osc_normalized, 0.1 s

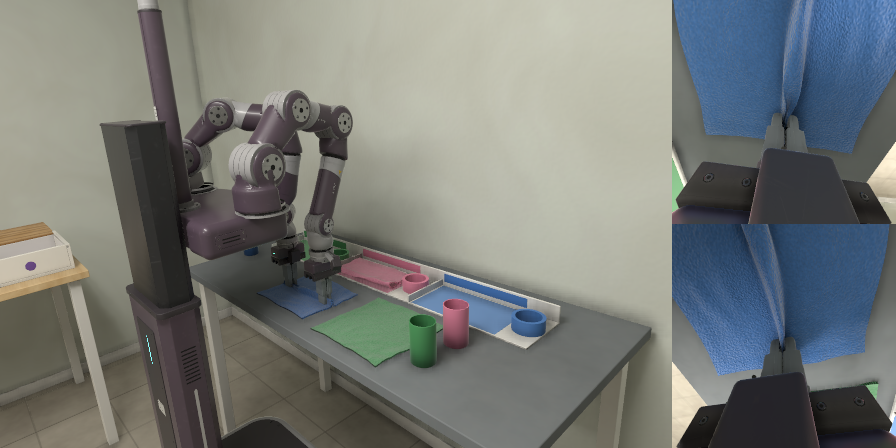R 243 -165 19, 0 1 -100, 100 -4 0, 6. L 248 9 19, 0 0 -100, -100 5 0, 7. Base. Camera -488 -1132 593, 61 74 -28, 76 -65 -7

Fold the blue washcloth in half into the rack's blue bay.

[-0.002, 0.000, 0.107, 0.000, 0.000, 0.000, 1.00, 0.000, -0.002, 0.108, 0.000, 0.000, 0.000, 0.87, 0.000, 0.000, 0.000]
